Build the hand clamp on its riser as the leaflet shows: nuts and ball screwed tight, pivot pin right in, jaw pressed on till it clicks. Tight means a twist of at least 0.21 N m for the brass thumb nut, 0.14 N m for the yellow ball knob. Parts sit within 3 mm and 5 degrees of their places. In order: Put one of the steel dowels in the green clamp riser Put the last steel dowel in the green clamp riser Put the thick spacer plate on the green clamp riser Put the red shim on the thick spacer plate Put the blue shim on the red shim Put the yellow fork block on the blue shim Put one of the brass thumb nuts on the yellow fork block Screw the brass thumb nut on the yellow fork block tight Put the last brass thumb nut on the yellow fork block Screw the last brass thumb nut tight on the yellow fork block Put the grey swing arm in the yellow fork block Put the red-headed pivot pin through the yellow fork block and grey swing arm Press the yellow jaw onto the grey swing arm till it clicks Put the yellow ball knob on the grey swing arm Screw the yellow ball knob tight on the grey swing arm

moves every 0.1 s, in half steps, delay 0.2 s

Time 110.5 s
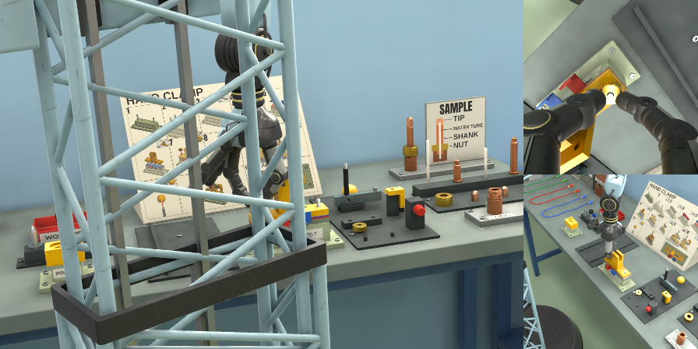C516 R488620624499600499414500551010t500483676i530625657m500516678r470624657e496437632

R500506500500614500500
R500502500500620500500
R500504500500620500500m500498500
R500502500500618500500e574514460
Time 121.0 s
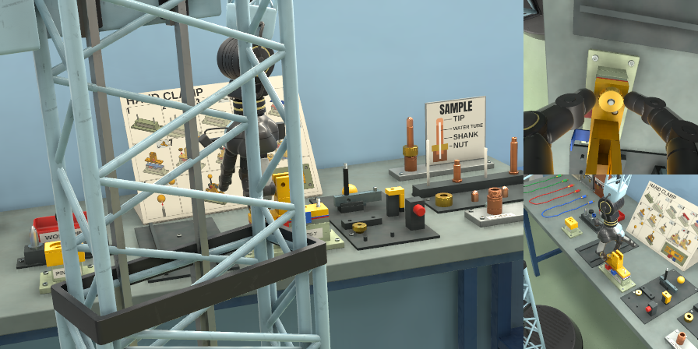C516 R488623624499600500469500595027t500473676i530622659m500523679r470624657e505440629

Rt500504499i500502498m500491497
Rt500514495i500499500m500476490r500495505
R500500500t500523490i500496504m500462482r500493506
Rt500526488i500493505m500459478r500493506
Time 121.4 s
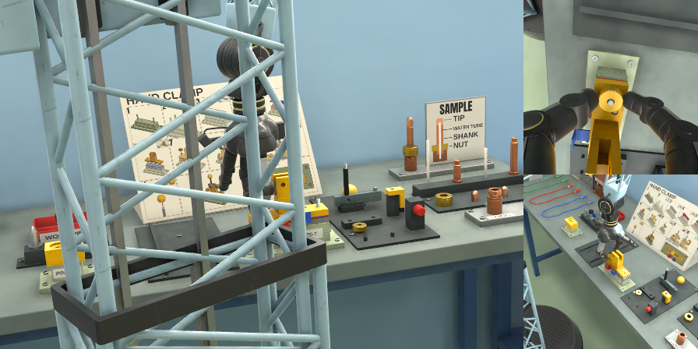C516 R488623624499600500470499595018t500477675i530619662m500518677r470622659e505440628

Rt500525489i500493505m500462480r500492506
R502500499500504500500i500492506r500492506e511502494
R502500499500526500500i500492505r500492506
R502500499500550500500i500493505r500492505
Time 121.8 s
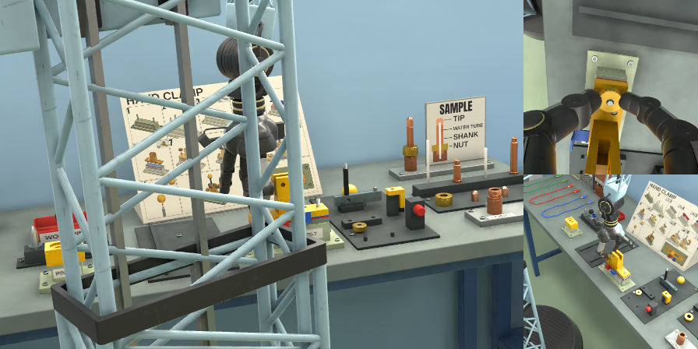C516 R488623624499600500470499596018t500478675i530612667m500519677r470614666e506440628

R502500499500564500500i500496502m500461479r500492505
R502500499500566500500i500496502r500494504
R497500499500566500500i500499501r500494504e543512474
R499500498500566500500t500525489i500496502r500496502
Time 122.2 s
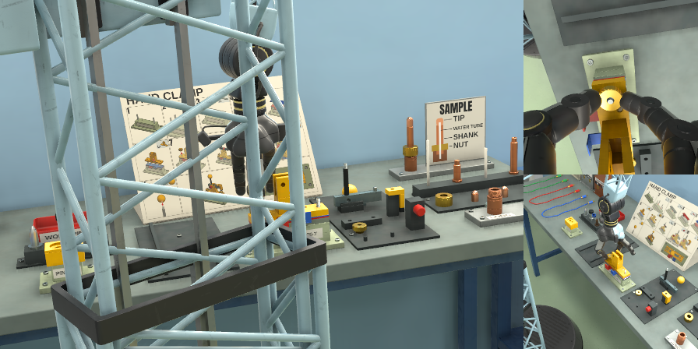C516 R488623624499600501509499600019t500477675i530605672m500520678r470605672e512441625

R499500498500568500500i500497501r500499500
R500500500500564500500i500502498
R500500500500542500500r500498501
Rt500519492i500506497m500468485
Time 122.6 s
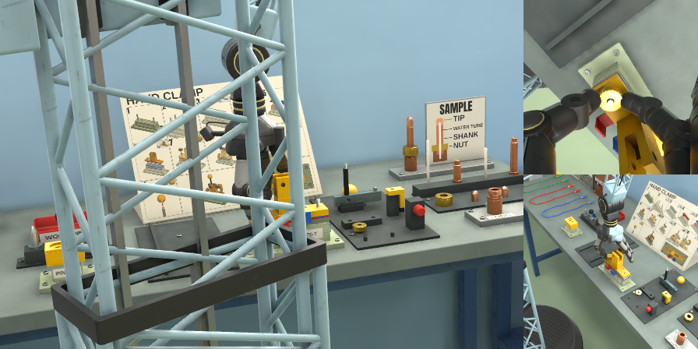C516 R489623624500600501551499586020t500477675i530598676m500520678r470602673e521444619

Rt500503500i500506497m500493498r500503499
Rt500487505i500508495m500510503r500510494
Rt500486504i500509494m500513503r500513492
Rt500486503m500513503r500510493
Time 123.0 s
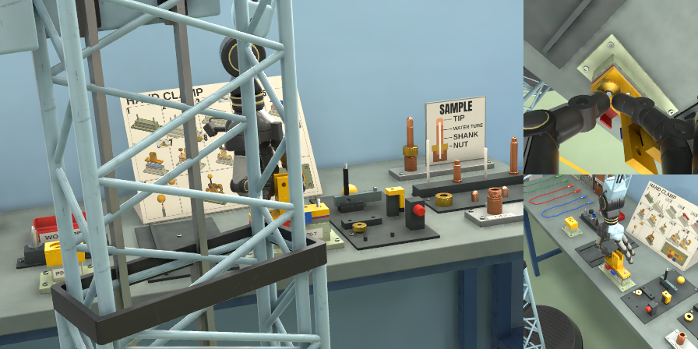C516 R489621623504600500555498583006t500485673i530604673m500513676r470605672e518441621

R494518506502504508500t500488502i500507495m500510501r500510493
Rt500490501i500506496m500508500r500505496
Ri500512491r500506495
Rt500497501r500505496
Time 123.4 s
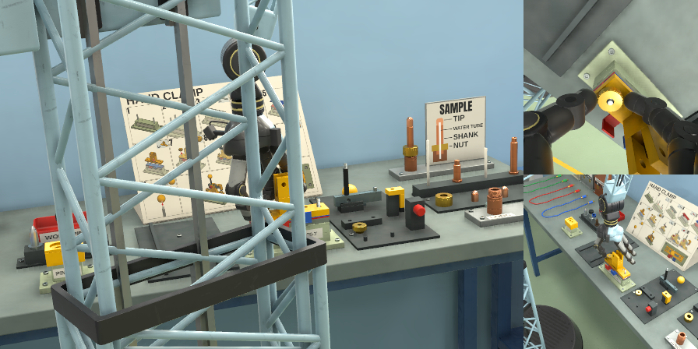C516 R488623624501600501557499582034t500470676i530612668m500527677r470615665e521444619

Rt500499500i500509492r500505496
Ri500505495r500505496
Rr500505496
Ri500502498r500504496
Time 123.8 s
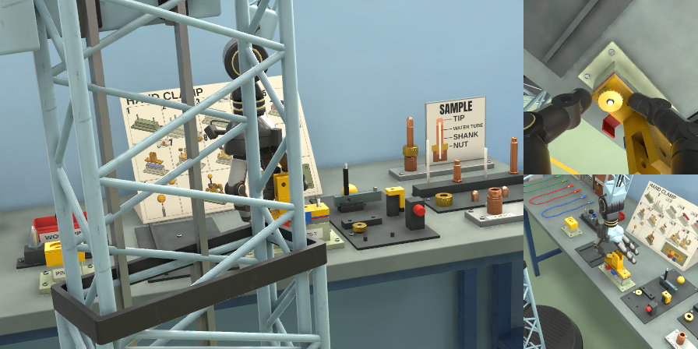C516 R488623624500600501558499582040t500467676i530622659m500530677r470620661e522444618

hold
Rr500504496
Rr500503497
R499482498
R500448500e485444490
R498416501r500503497
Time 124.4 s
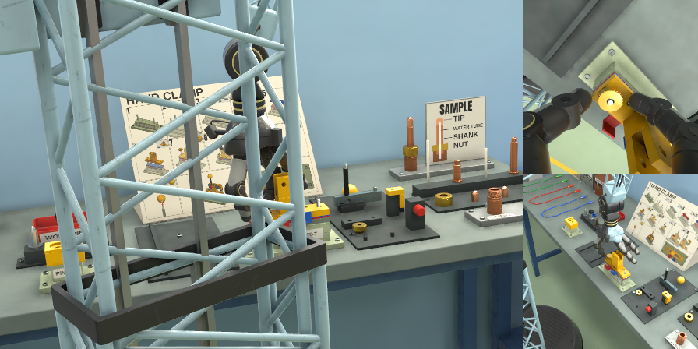C516 R488623624500600501557499582040t500467676i530624657m500530678r470620661e522443618

R498400501e454390482
R508406502500492500500t500503500m500498500r500505495e436390487
R535430510500472500500t500506500m500495500e418408504
R565460519498450501500t500509500m500492500e406438524
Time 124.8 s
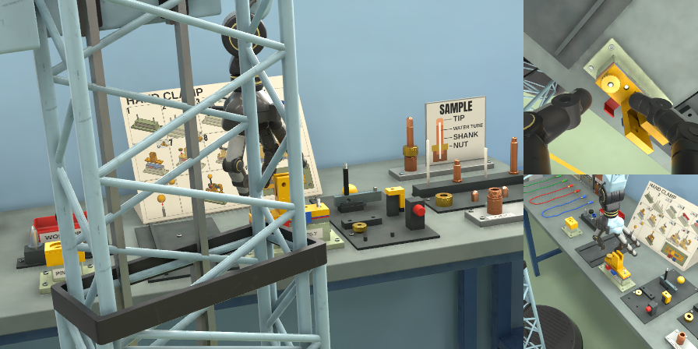C516 R489604624500600502556499583040t500467676i530624657m500530678r470619662e514423614

R586490528498432501500t500511500m500490500e420476537
R597510532499424498500t500511500m500489500e448506535
R601520527499420498500t500505498i500499501m500493498r500505496e479524528
R604520528499420498500t500501500i500501500m500501500r500506495e504530516
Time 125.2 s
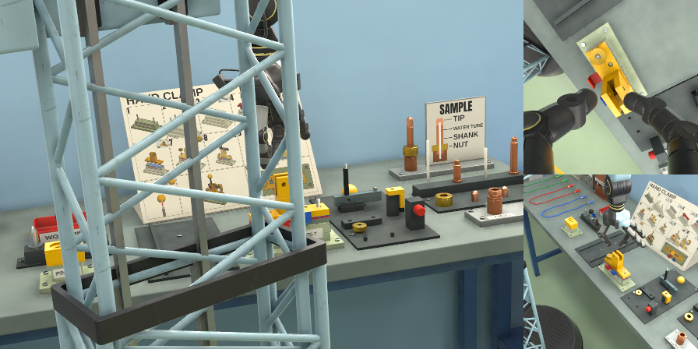C516 R504600629499600501516499599019t500478676i530624657m500520678r470619662e501416619

R607518529499418498500t500502501m500500501e523528505
R606520527499420498500t500503499i500499501m500495499r500503497e538534498
R600522525500424500500t500513495i500494505m500479492r500498502e545536494
R589530525502432499500t500501500i500499500m500500501r500501499e547544495
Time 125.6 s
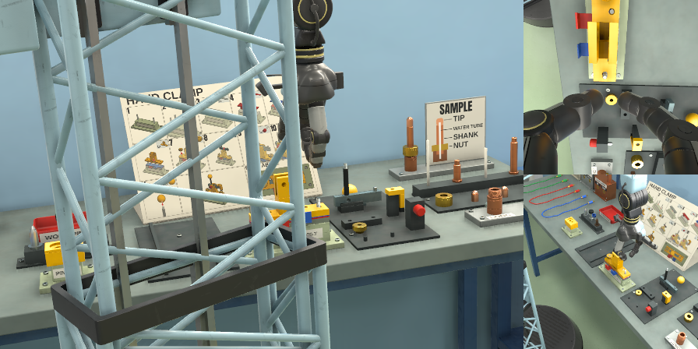C516 R522604634499600500467500594015t500480676i530625656m500518678r470624658e504423621

R561554517502452499500t500502500i500501499m500499500r500500499e548562501
R533578510502474499500t500496503i500504497m500508504r500501498e543578508
R512590505r500501499e536582512
R501588502t500498501e531580511
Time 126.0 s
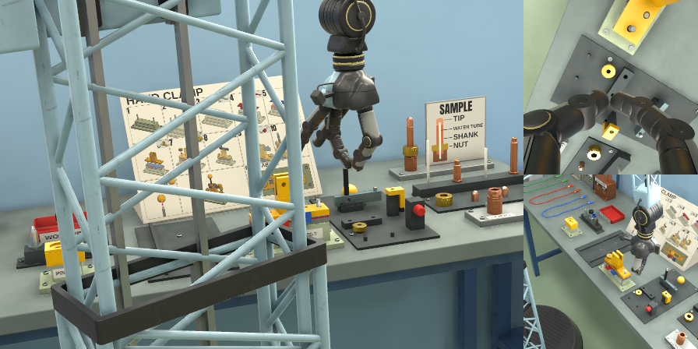C516 R538614638498600499430499572004t500484675i530624657m500512676r470623658e513434621

R497580499e524574510
R496562497e519560506
R499534498e513530500
Re509506495
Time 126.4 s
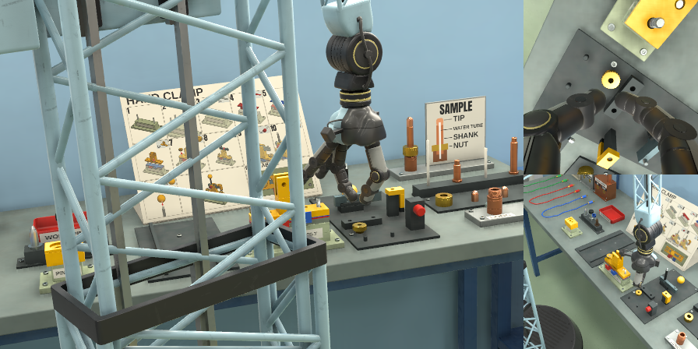C516 R539629639498600499430499571009t500483676i530625656m500515678r470625657e518449624

hold
hold
R497516499
R497532499
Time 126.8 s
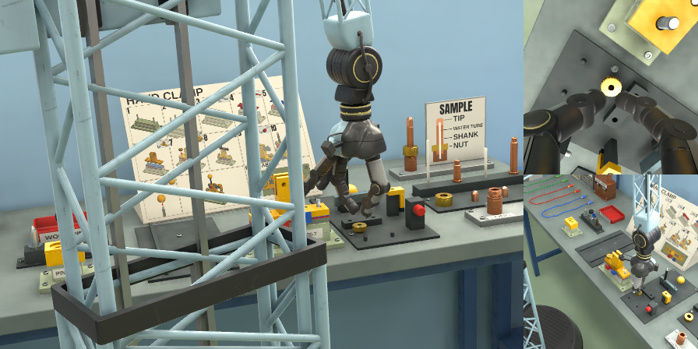C516 R538632638499600500430499572009t500483676i530625657m500515678r470625657e519450623

R497536499
R499524498
R505512493
R512508484
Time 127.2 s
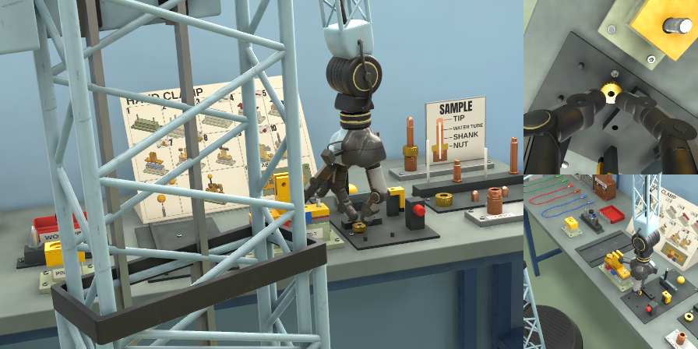C516 R538637639498600500430499572009t500483676i530625657m500515677r470625657e520455624

R518508479
R519508476m500499501
R519508476
R517508477m500497501
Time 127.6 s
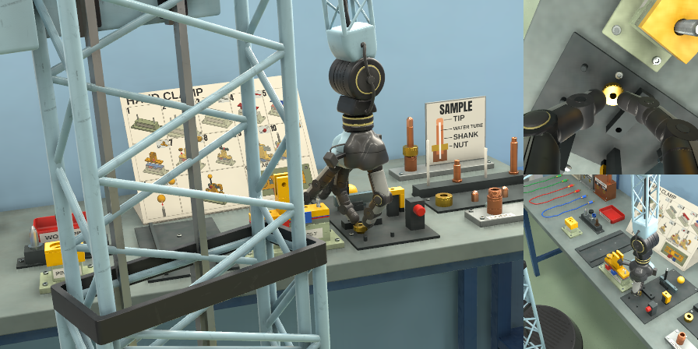C516 R540637636498600501430498571012t500483676i530625657m500518678r470625657e524455621

R514502483m500496501
R509492491t500497500m500498500
R503484496500500500500t500493500m500503500
R499478498t500490500m500509499
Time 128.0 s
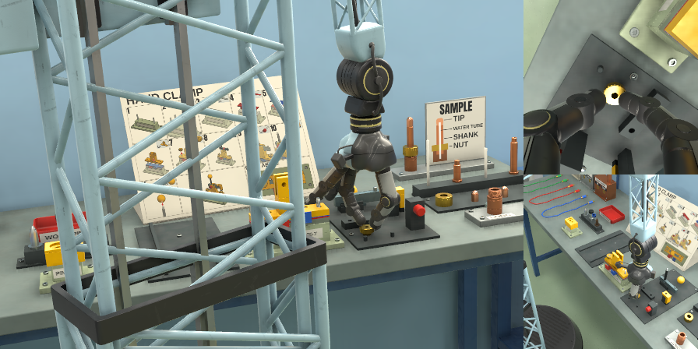C516 R543637633498600501430498571012t500482676i530625657m500518679r470625657e526454618

R499484498501500502500t500489500m500511500
hold
hold
R500498500
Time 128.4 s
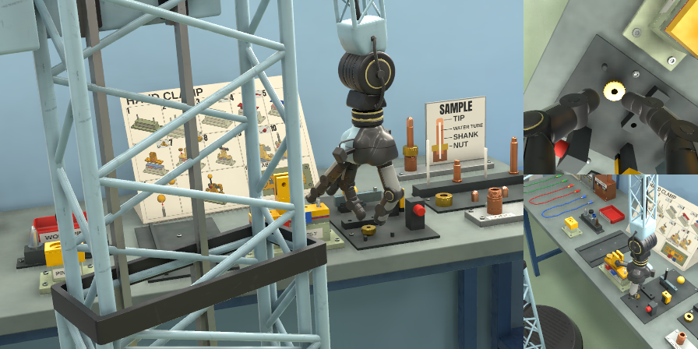C516 R543634633497600501430497571030t500472676i530625657m500526678r470625657e527452617

hold
R498508501500496500500
R496524505500490500500
R496534505500488500500
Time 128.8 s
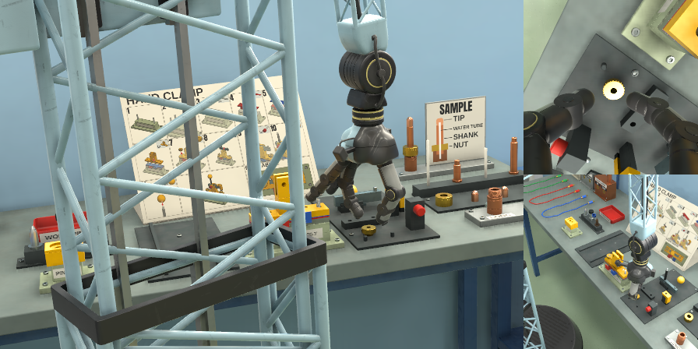C516 R543633633497600501430497571035t500469676i530625657m500528679r470625657e527452617

R496536502500492500500
R498526501
R500514500
hold
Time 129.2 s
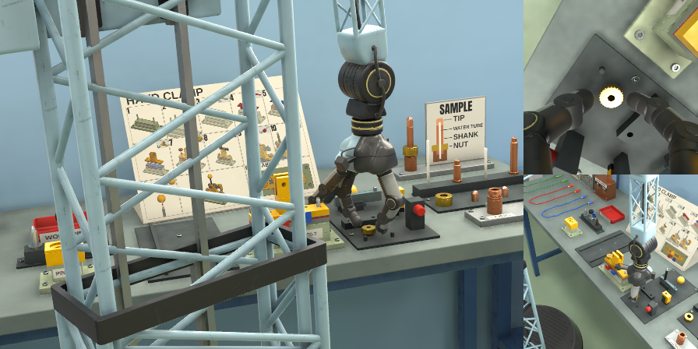C516 R542640634497600501426497567036t500469676i530625657m500528679r470625657e527458618

hold
Rt500503500m500495499
Rt500505500m500494499
Rm500494500
Rt500505500m500495500
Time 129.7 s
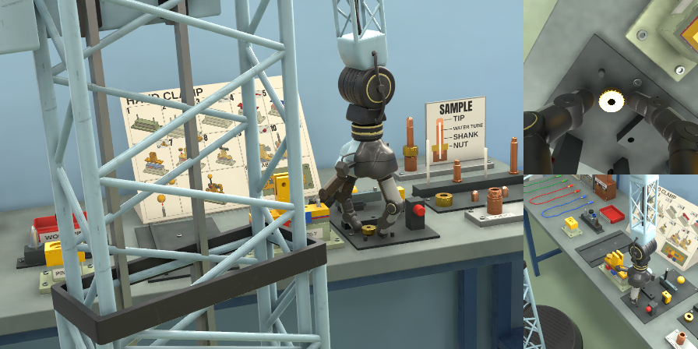C516 R542641634497600501426497567032t500470676i530625657m500526678r470625657e527459618

Rt500504500m500495500
Rt500501500m500499500
R498496501t500504498i500498501m500492497r500498502
R498488501t500510497i500495505m500484494r500493506
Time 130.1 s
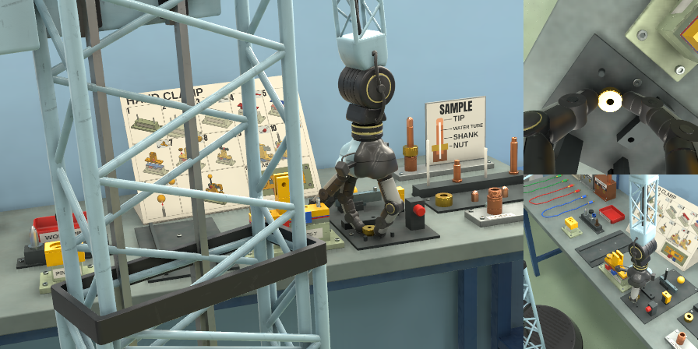C516 R542641634497600501426497567025t500474676i530625657m500522679r470625657e527459618

R500478500t500514495i500493506m500478491r500493506
R499470498i500492506r500492506
R499474498t500514495i500492506m500479491r500492506
Ri500492506r500492506
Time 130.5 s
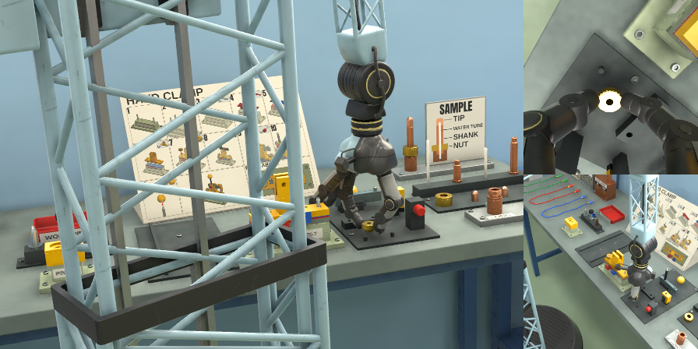C516 R542637634497600501426497567021t500475675i530618663m500520678r470617663e527455618

R500496500i500492505r500492505
Ri500492505m500479492r500492505
Ri500492505r500492505
R497496499500498500500i500492505r500492505
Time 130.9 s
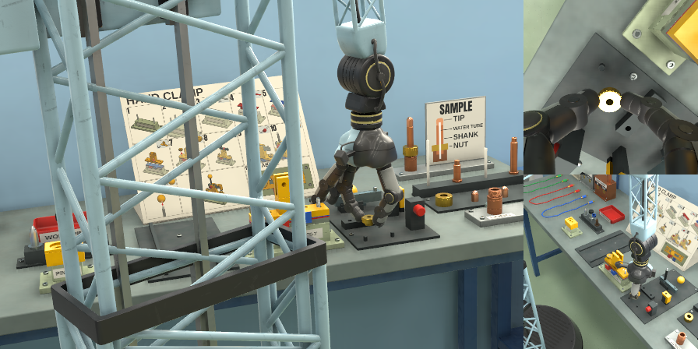C516 R542635634497600501426497567021t500475675i530608670m500520678r470607670e527453617

R487480498500496500500i500492505r500493504
R473460496500494500500
R454440495500492500500
R440430494500490500500
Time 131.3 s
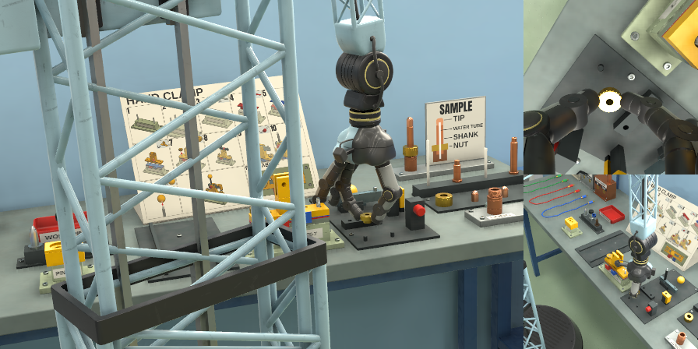C516 R540631633497600501424497565021t500476675i530599675m500520678r470599675e526449617

R430426492500488500500i500500499r500498501
R429428491500488500500
R428438489500488500500
R433454491500488500500i500497501
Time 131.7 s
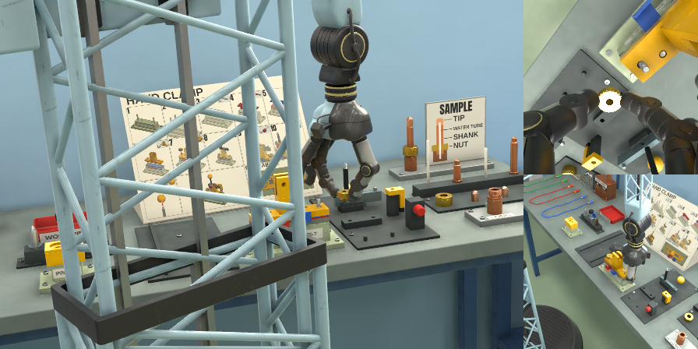C516 R527617632497600501419497559021t500476675i530598675m500520678r470598675e518434617

R455494493500492500500
R480530497
R497536499498498501500
hold
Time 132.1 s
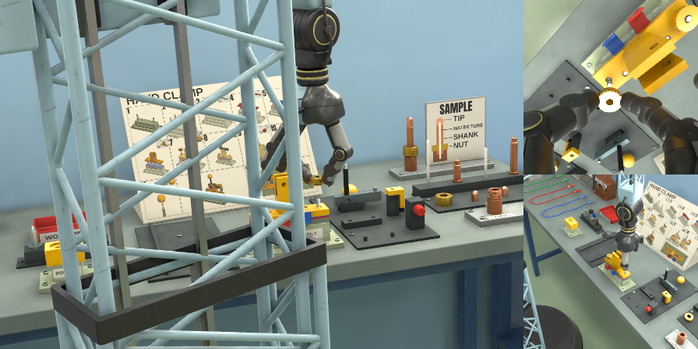C516 R517614630498600502416497554021t500476675i530595676m500520678r470597676e514431618

R500500500500500500500
hold
hold
R501508502
